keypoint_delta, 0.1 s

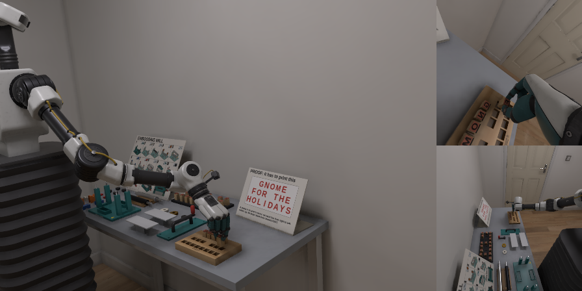R -38 526 1146, 0 100 0, 71 0 -70, 5, tips 15 32 124, 16 59 125, 7 45 63, -10 43 56, -22 42 51. Base. Camera 595, -2 20 98, 100 8 0

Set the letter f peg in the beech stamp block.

R500506503504500497496500504t502516495i503484494m500500500r500500500l500500500 B500500500
